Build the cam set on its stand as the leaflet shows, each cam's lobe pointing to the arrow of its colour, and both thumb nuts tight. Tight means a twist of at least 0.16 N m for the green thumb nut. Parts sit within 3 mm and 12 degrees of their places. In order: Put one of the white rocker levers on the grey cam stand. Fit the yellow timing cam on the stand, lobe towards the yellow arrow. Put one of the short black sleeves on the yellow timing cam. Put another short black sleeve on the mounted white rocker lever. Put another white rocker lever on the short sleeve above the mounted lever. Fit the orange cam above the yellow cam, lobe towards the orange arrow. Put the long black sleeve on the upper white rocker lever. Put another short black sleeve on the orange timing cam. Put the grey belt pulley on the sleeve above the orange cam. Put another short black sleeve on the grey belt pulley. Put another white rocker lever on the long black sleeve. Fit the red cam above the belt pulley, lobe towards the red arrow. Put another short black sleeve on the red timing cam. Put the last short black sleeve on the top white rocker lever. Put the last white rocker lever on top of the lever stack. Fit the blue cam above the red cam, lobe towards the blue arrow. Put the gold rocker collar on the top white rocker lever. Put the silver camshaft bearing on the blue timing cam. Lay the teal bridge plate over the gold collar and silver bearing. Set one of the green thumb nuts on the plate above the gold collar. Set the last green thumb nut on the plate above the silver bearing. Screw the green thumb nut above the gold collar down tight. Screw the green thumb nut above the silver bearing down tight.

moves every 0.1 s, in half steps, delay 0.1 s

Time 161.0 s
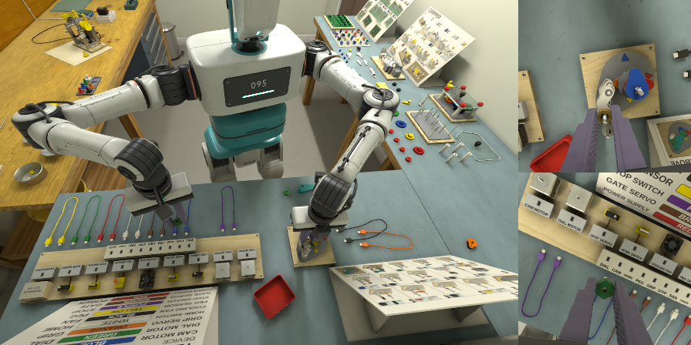C554 R447645320500600500408500461023e380589352 L538664316500600500599500511024e578593380

hold
L500498500
L500488500
L500474500
L503458503
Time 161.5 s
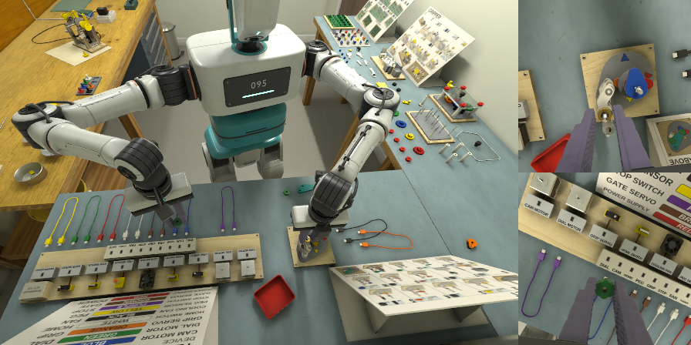C554 R447645320500600500408500461023e380589352 L538662316500600500599500511023e578592380

L507450507500498500514
L520468525500494500500e531474519
L535490545500490500500
L552504564500486500500
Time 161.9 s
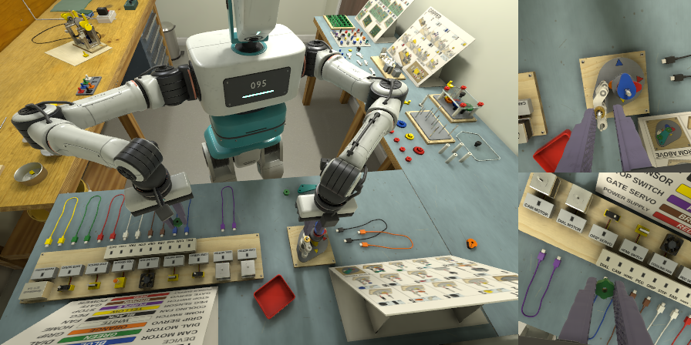C554 R447645320500600500408500461023e380589352 L541655320500600499599500514027e582587382

L565510579501484501500
L571514588501482501500
L571514591503480500500e582498579
L572514592503480500500
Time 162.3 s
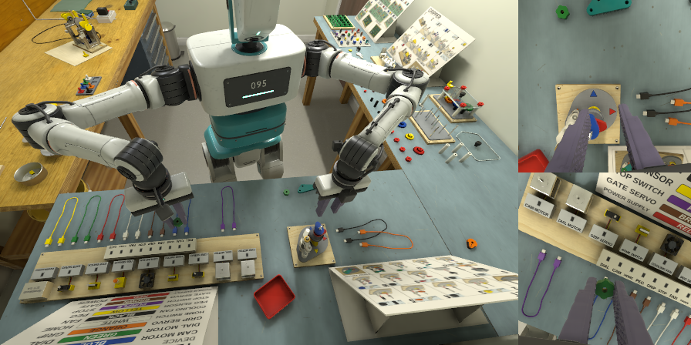C554 R447645320500600500408500461023e380589352 L555657338500600499596501527037e600588395

L574514591503480500500
L574514591503480500500
L574516591503480500500
L574516591503480500500e546508608
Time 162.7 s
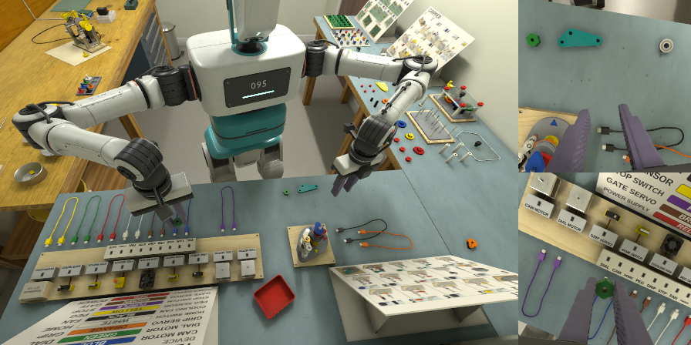C554 R447645320500600500408500461023e380589352 L571660358500600499591501541037e616589415

L572516592503480500500
L568526585501482499500
L564540578501484499500
L548556560503488500500
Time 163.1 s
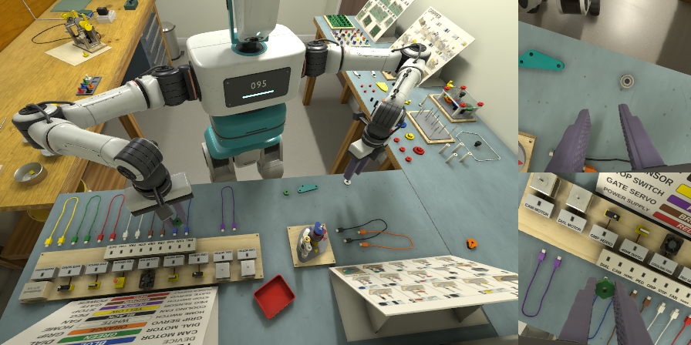C554 R447645320500600500408500461023e380589352 L586665378500600499584501554037e624592440

L530570538503490500500
L516576518
L509574508
L503556503
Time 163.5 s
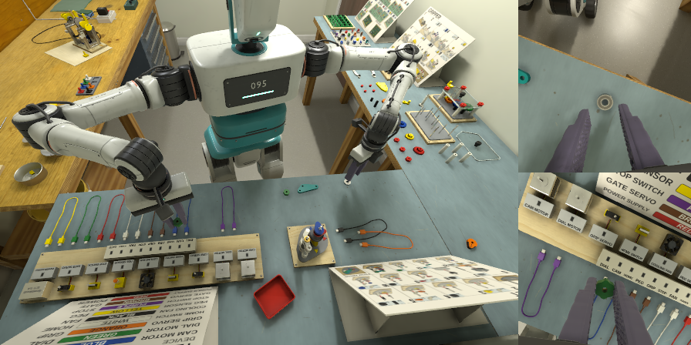C554 R447645320500600500408500461023e380589352 L592680385500600500581500559037e625598452

L500536500
L500516500
L500504500
hold
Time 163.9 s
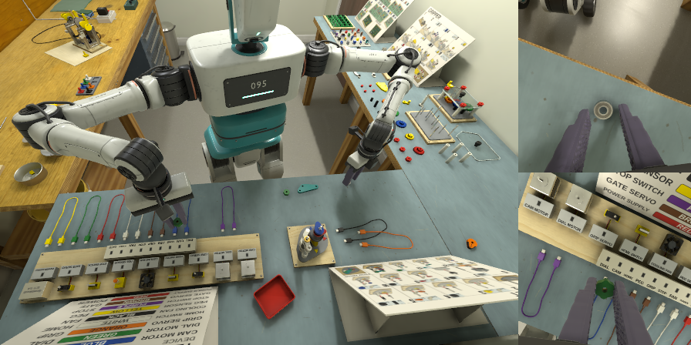C554 R447645320500600500408500461023e380589352 L593687386500600500581500559037e625600451

hold
L496508501e501494499
L494514503
L496518501
L499518501
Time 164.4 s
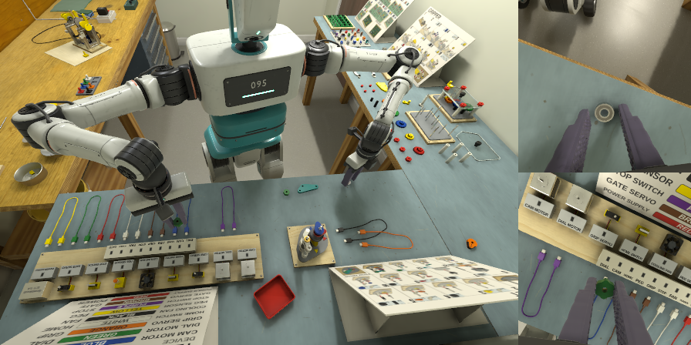C554 R447645320500600500408500461023e380589352 L592689386500600500581500559037e625600450

L500510500
hold
hold
L500500500500500500462
hold
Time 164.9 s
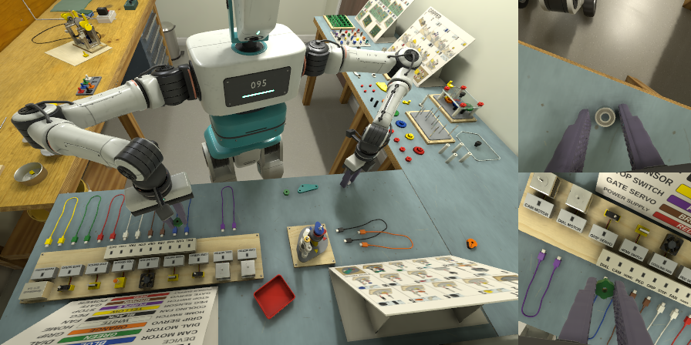C554 R447645320500600500408500461023e380589352 L592691386500600500581500559037e625601449

hold
hold
hold
hold
L501488501
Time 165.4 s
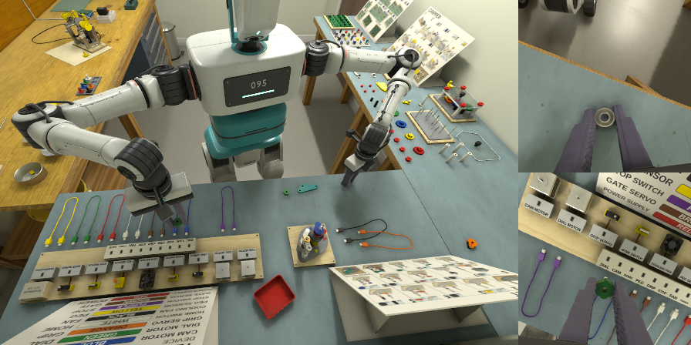C554 R447645320500600500408500461023e380589352 L592691386500600500581500559025e625601449

L500474500
L493458490499498501500
L484446479500496500500
L468448455500494500500
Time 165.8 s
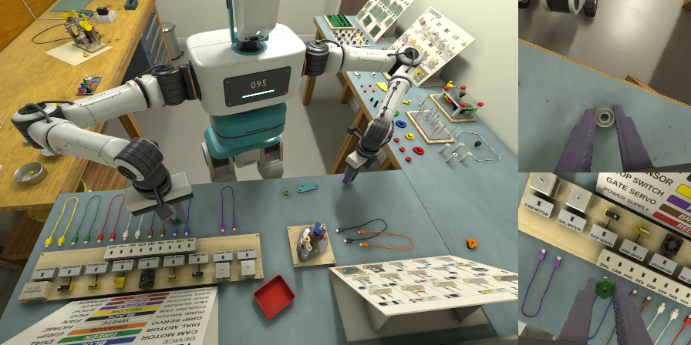C554 R447645320500600500408500461023e380589352 L591686385500600499580501560025e625599450

L454458433500492500500
Re499500501 L443462420500492500500e484480398
L439460416500490500500e474478394
L439458416500490500500e469476403
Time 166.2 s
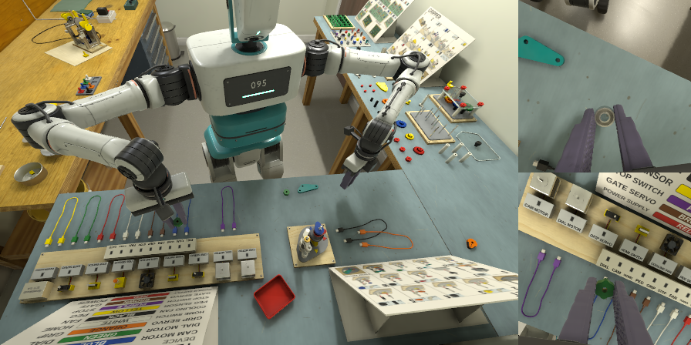C554 R447645320500600500408500461023e380589352 L582675372500600500577500564025e623596434

L439460416499490501500
L440458415497490500500
L440458415499490499500
L439460416500490500500
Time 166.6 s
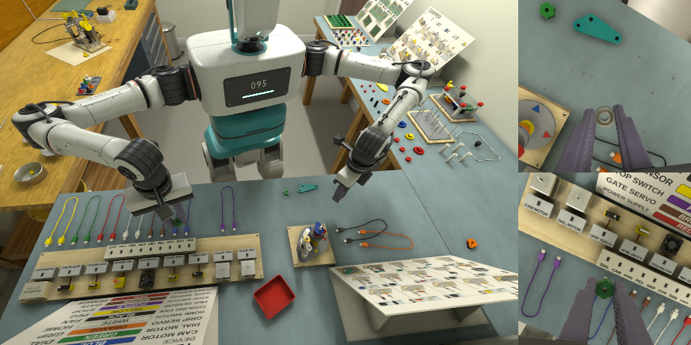C554 R447645320500600500408500461023e380589352 L569666353500600500572500570025e614591412

L439460416499490501500
L443462420497490500500e434480433
L449466429497490500500e435480443
L459480444497492500500e448490459
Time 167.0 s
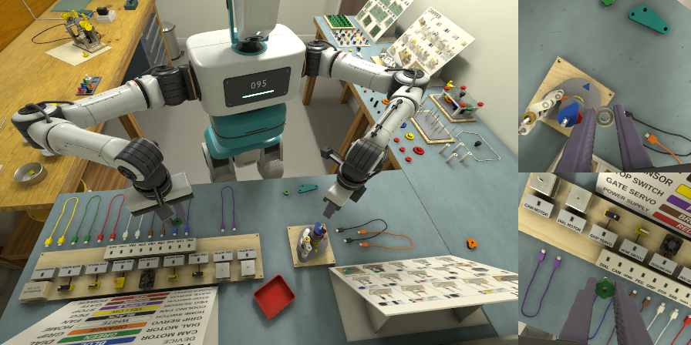C554 R447645320500600500408500461023e380589352 L556657334500600501566500575025e600588395

L472496462
L487512479
L497520492
L500514497500498500500
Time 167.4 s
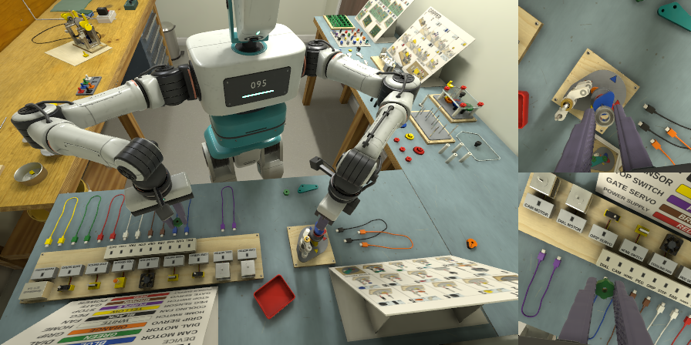C554 R447645320500600500408500461023e380589352 L549656325500600500563500578025e591587388

hold
hold
hold
L500508500
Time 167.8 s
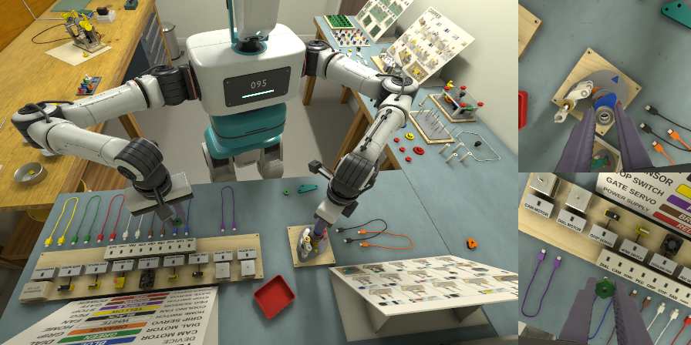C554 R447645320500600500408500461023e380589352 L549657325500600500562500578025e591588387

L499516499
L500522500
L500524500
L500524500
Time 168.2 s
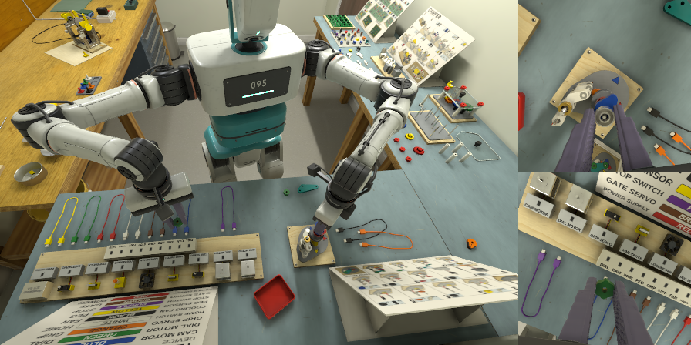C554 R447645320500600500408500461023e380589352 L549661325500600500562500578025e591590387

L500518500
L500510500
hold
hold
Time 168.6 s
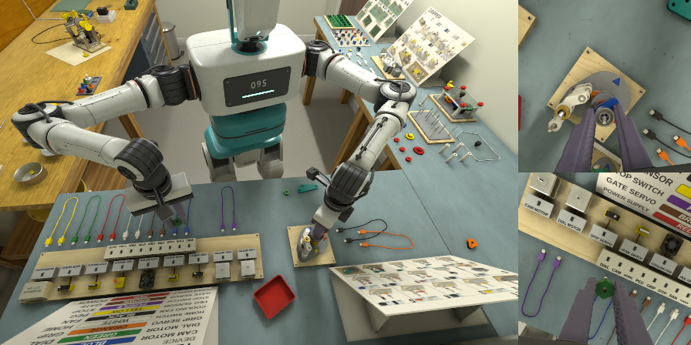C554 R447645320500600500408500461023e380589352 L549664325500600500562500578025e591592387

L500500500
L500500500500500500510
L500500500500500500507
hold
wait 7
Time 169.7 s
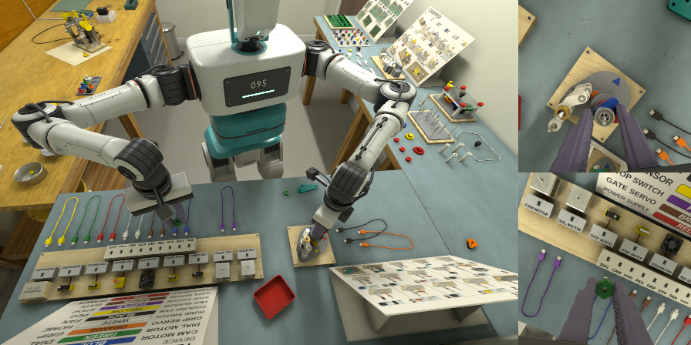C554 R447645320500600500408500461023e380589352 L549664325500600500562500578032e591592387

L500498500
L500488500
L500474500
L501460501e499476501
L500452506500498500514e502468507
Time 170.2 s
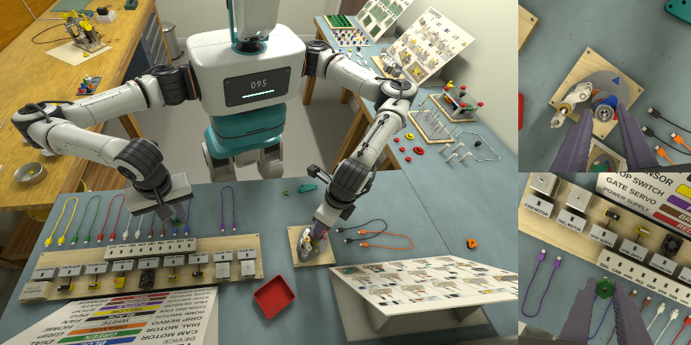C554 R447645320500600500408500461023e380589352 L549661325500600500562500578032e591591387

L500466523500488500500
L499488541500478500500
L500504564500468500500
L500514583500458500500
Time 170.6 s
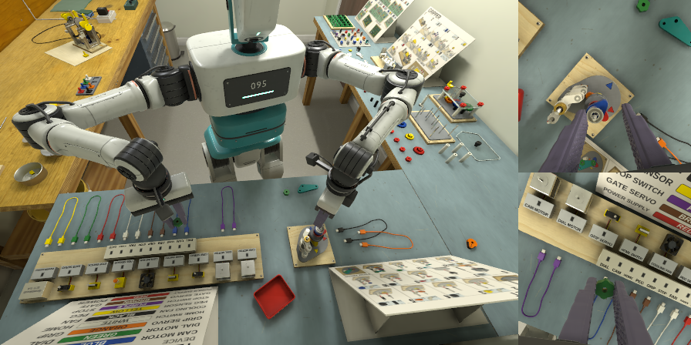C554 R447645320500600500408500461023e380589352 L549655331500600499552501585046e594586390

L499518599501450501500
L498520609501444501500e549498550
L498522612503442500500e542492549
L499524610503444500500
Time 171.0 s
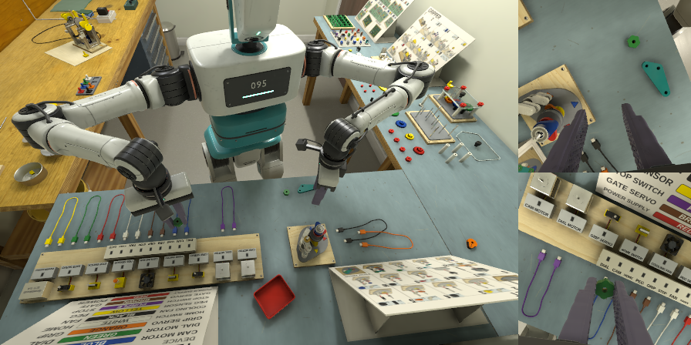C554 R447645320500600500408500461023e380589352 L548659354500600498516502599046e605586400

L499536602501448501500
L499550588501454501500
L498562565504466501500
L499572541504480501500
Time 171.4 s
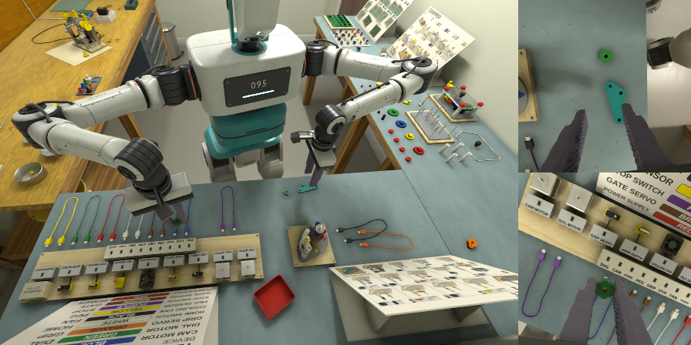C554 R447645320500600500408500461023e380589352 L548668374500600498478502598046e612588410

L500576520503490500500
L500572508500496500500e498532493
L500554503
L499534501
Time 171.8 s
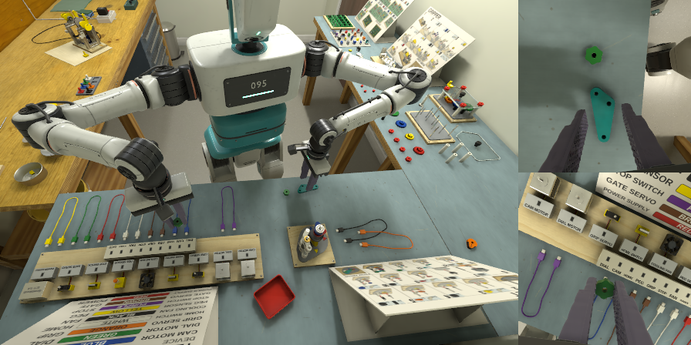C554 R447645320500600500408500461023e380589352 L548684379500600500471500596046e613596410

L500516500
hold
hold
hold
L500506497
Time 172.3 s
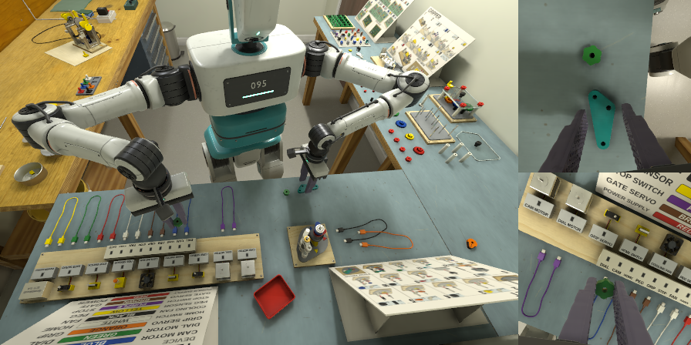C554 R447645320500600500408500461023e380589352 L548687379500600499471501596046e613598409

L499514496500498500500
L497520497
L499518499
L500510500
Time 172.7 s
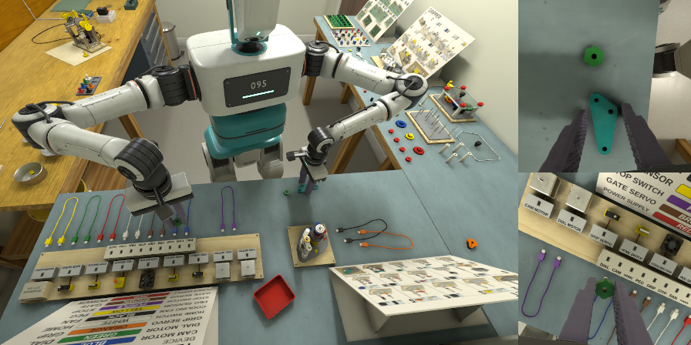C554 R447645320500600500408500461023e380589352 L547690378500600500471500596046e612600409

hold
L500500500
L500500500500500500460
L500500500500500500460
L500500500500500500460
L500500500500500500462
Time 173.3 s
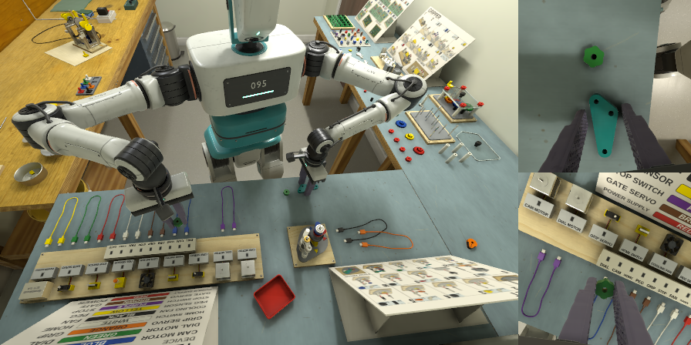C554 R447645320500600500408500461023e380589352 L547691378500600499471501596038e612601408

hold
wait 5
L500488500
L499474499
L498454490500496500500
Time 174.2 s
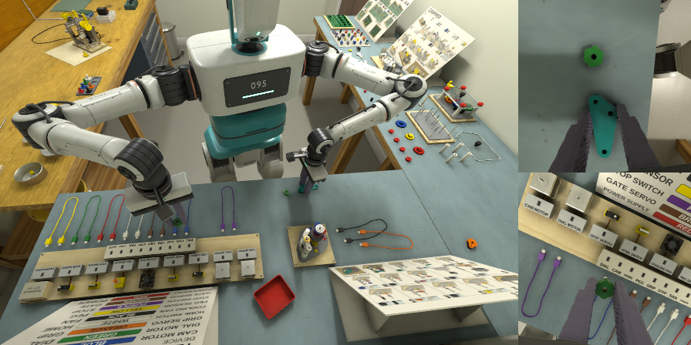C554 R447645320500600500408500461023e380589352 L547690378500600499471501596032e612600409

L497440475501492499500
L493438449501484499500
L490442424500478500500e475466468
L488444411500474500500e470470462
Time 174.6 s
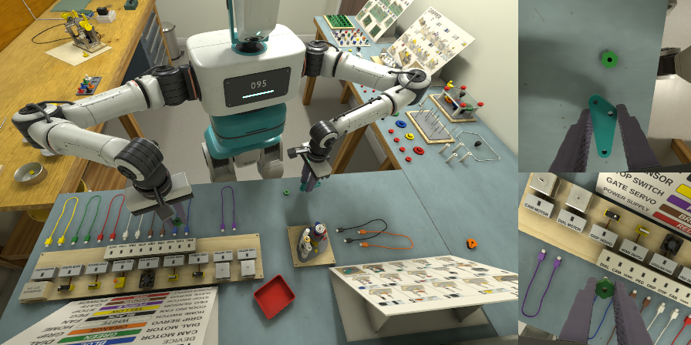C554 R447645320500600500408500461023e380589352 L547678372500600500464501593032e611594406

L488442405500472500500e464474460
L487440404499470501500e457470458
L487440404497470500500
L488442405499472499500
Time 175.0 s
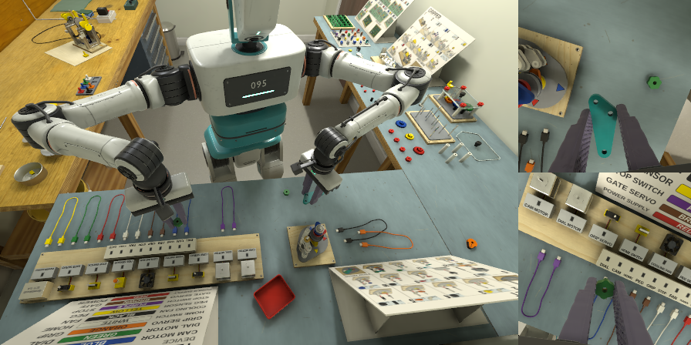C554 R447645320500600500408500461023e380589352 L544665351500600500445499583032e603587397

L488442405499472499500
L488444408497472500500
L490450412497474500500
L492474425497478500500
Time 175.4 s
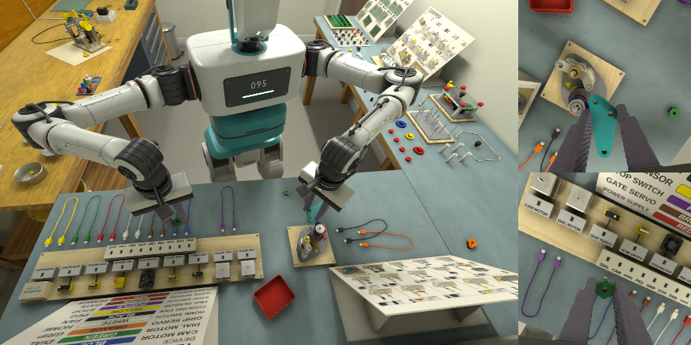C554 R447645320500600500408500461023e380589352 L542652330500600501428499569032e590583388

L493500441497482500500
L498526462499488499500
L500542480499494499500e486512492
L500540492e497510497
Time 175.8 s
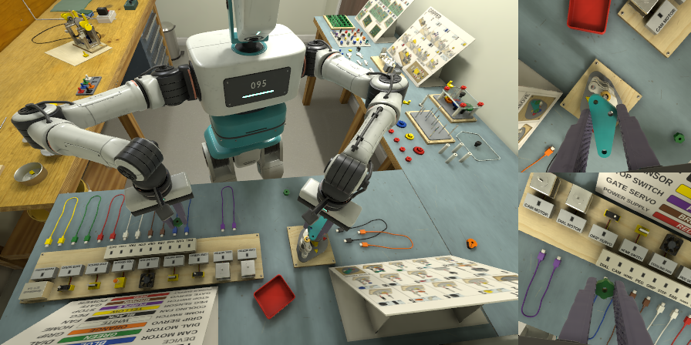C554 R447645320500600500408500461023e380589352 L540651317500600501419500559032e580585381

L501528496e501512499
L501516499
hold
hold
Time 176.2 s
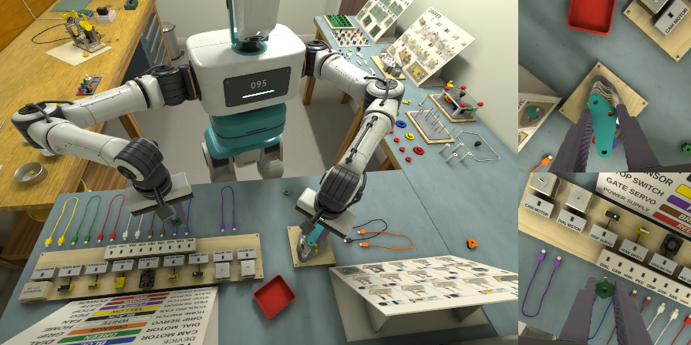C554 R447645320500600500408500461023e380589352 L540657316500600500419500558032e579587381

hold
L500502500
L500506497
L500508497
L500508500
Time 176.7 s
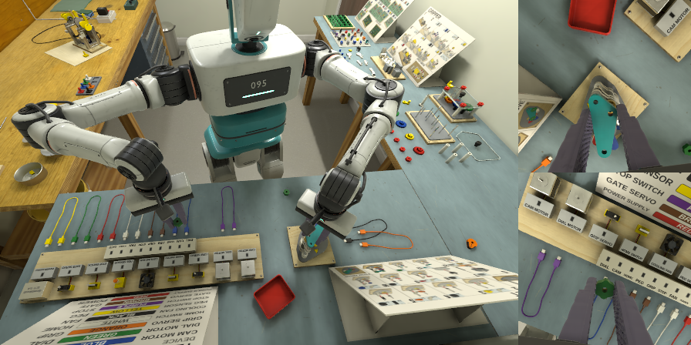C554 R447645320500600500408500461023e380589352 L540658316500600500419500558032e579587380

L500508500
L500510500
L500510500
L500508500
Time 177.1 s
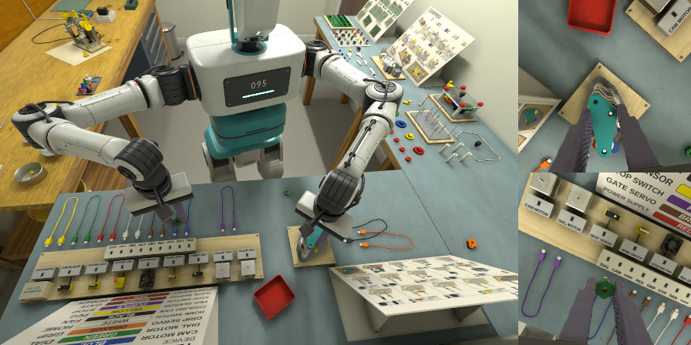C554 R447645320500600500408500461023e380589352 L540660316500600500419500558032e579588380

hold
hold
hold
L500506500
L500510500
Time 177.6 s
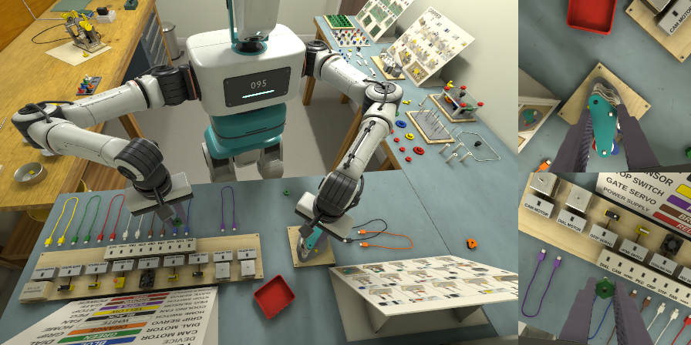C554 R447645320500600500408500461023e380589352 L540661316500600500419500558032e579589380

hold
hold
L500500500500500500510
L500500500500500500507
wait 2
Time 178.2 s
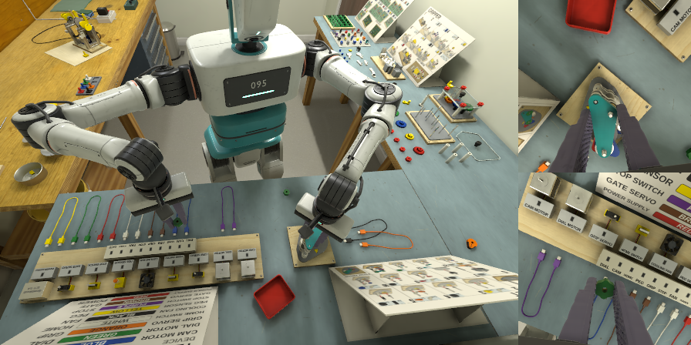C554 R447645320500600500408500461023e380589352 L540662316500600500419500558032e579589380

hold
hold
L500498500
R508500500500492500500 L500488500
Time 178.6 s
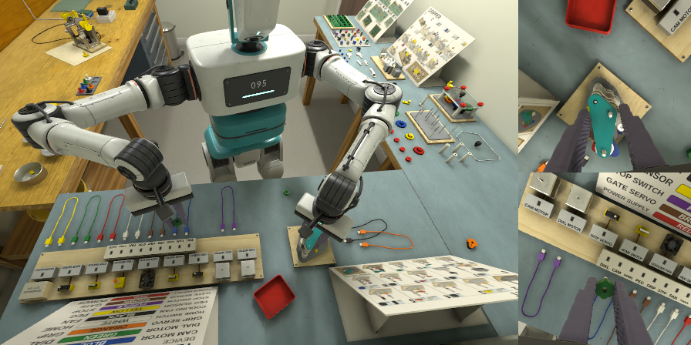C554 R447645320500600500408500461023e380589352 L540662316500600500419500558039e579589380

R518502498500482500500 L500474500
R535504498500466500500 L500452506
R551504496500452500500 L499436513500498500497
R565504496500438500500 L495442531
